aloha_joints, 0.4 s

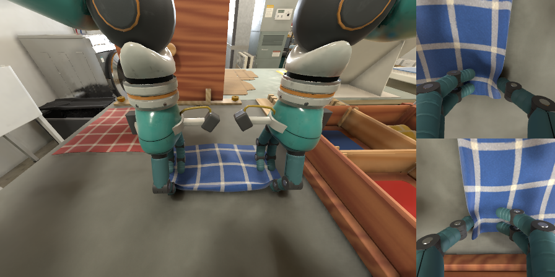R joints 77 51 -80 116 -105 79 -99, 363 -121 20, -3 0 -100, 100 2 -3, 30, tips 0 -24 146, 12 22 146, -12 23 146. L joints 92 43 -95 112 -98 68 -89, 357 67 19, -4 0 -100, -100 -2 4, 30, tips 0 24 145, 12 -23 147, -12 -23 146. Torso joints 474. Base. Head 0 38. Camera 194 0 239, 79 0 -62, 0 -100 0
[1.607, 0.742, -1.667, 1.962, -1.706, 1.181, -1.547, 0.24, 0.000, 0.024, 0.145, 0.012, -0.023, 0.147, -0.012, -0.023, 0.146, 1.340, 0.893, -1.393, 2.032, -1.824, 1.381, -1.721, 0.24, 0.000, -0.024, 0.146, 0.012, 0.022, 0.146, -0.012, 0.023, 0.146, 0.474, 0.000, 0.000, 0.000, 0.000, 0.664]

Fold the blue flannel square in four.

[1.605, 0.743, -1.669, 1.980, -1.716, 1.181, -1.528, 0.24, 0.000, 0.024, 0.145, 0.012, -0.023, 0.147, -0.012, -0.023, 0.147, 1.335, 0.897, -1.397, 2.051, -1.834, 1.380, -1.706, 0.24, 0.000, -0.025, 0.145, 0.012, 0.023, 0.146, -0.012, 0.023, 0.146, 0.474, 0.000, 0.000, 0.000, 0.000, 0.664]
